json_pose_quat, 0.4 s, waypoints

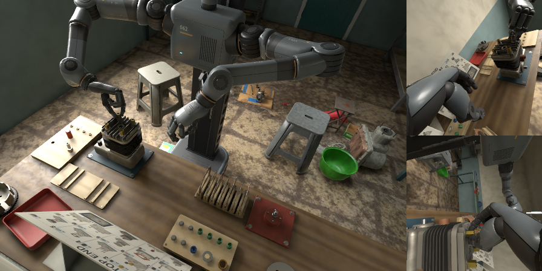R 503 -141 196, 41 58 -70, -65 73 22, 0, tips 14 35 123, 24 57 124, 6 44 72, -13 40 64. L 506 144 243, 0 0 -100, -83 56 0, 47, tips 17 -15 124, 26 -78 125, 6 -78 125, -13 -40 66. Base. Camera 1014 399 832, -65 -24 -72, -43 90 9
{"right": {"position": [0.503, -0.141, 0.196], "rotation": [0.310, -0.289, 0.877, 0.227], "gripper": 0.000, "thumb": [0.014, 0.035, 0.123], "index": [0.024, 0.057, 0.124], "middle": [0.006, 0.044, 0.072], "ring": [-0.013, 0.040, 0.064]}, "left": {"position": [0.506, 0.144, 0.243], "rotation": [0.002, 0.466, -0.885, -0.001], "gripper": 0.047, "thumb": [0.017, -0.015, 0.124], "index": [0.026, -0.078, 0.125], "middle": [0.006, -0.078, 0.125], "ring": [-0.013, -0.040, 0.066]}, "base": [0.000, 0.000, 0.000]}

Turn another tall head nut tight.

{"right": {"position": [0.502, -0.141, 0.198], "rotation": [0.350, -0.104, 0.917, 0.162], "thumb": [0.022, 0.071, 0.105], "index": [0.021, 0.024, 0.104], "middle": [0.006, 0.044, 0.068], "ring": [-0.013, 0.040, 0.060]}, "left": {"rotation": [0.001, 0.466, -0.885, 0.000], "thumb": [0.016, -0.015, 0.124], "index": [0.026, -0.079, 0.125], "middle": [0.006, -0.079, 0.125]}, "base": [0.000, 0.000, 0.001]}
